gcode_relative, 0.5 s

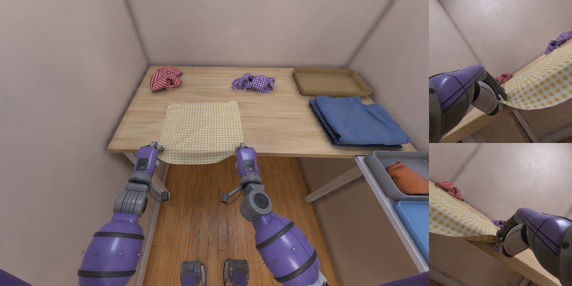R 467 -95 810, 69 0 -72, 72 1 69, 0, tips 16 40 124, 23 55 125, 6 55 125, -10 41 64. L 472 214 810, 69 0 -72, -72 0 -69, 5, tips 15 -37 124, 24 -56 126, 6 -56 125, -10 -40 66. Base. Head 0 54. Camera 154 0 1317, 58 0 -81, 0 -100 0

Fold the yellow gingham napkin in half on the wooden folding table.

T1 G91 G1 X0.0 Y0.0 Z1.4 A0.0 B0.0 C0.0 S0.0
T1 M100 (thumb) 1.6 13.8 -5.6
T1 M100 (index) -0.6 -6.0 -2.1
T1 M100 (middle) -0.6 -5.1 -3.0
T1 M100 (ring) 0.0 0.3 -5.0
T2 G91 G1 X0.0 Y1.0 Z1.1 A0.0 B0.0 C0.0 S0.0
T2 M100 (thumb) 0.1 -5.9 0.5
T2 M100 (index) 0.3 6.1 -0.7
T2 M100 (middle) 0.1 7.0 0.6
